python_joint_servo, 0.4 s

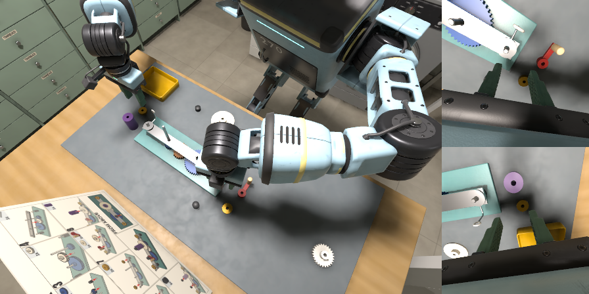R joints 134 37 -98 86 -79 91 -143, 573 -218 111, 0 0 -100, 21 -98 0, 46. L joints 136 28 -106 85 -75 83 79, 575 155 85, 0 0 -100, -43 90 0, 46. Torso joints 362. Base. Camera 713 291 676, -32 -32 -89, -70 72 0
right.servo_j([2.342, 0.646, -1.710, 1.506, -1.378, 1.592, -2.504])
right.gripper.move(0.046)
left.servo_j([2.381, 0.495, -1.849, 1.477, -1.311, 1.453, 1.377])
left.gripper.move(0.046)
torso.move(0.362)
base.move(0.000, 0.000, 0.000)

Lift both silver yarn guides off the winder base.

right.servo_j([2.340, 0.454, -1.716, 1.347, -1.353, 1.581, -2.432])
left.servo_j([2.353, 0.456, -1.824, 1.550, -1.344, 1.435, 1.209])
torso.move(0.360)
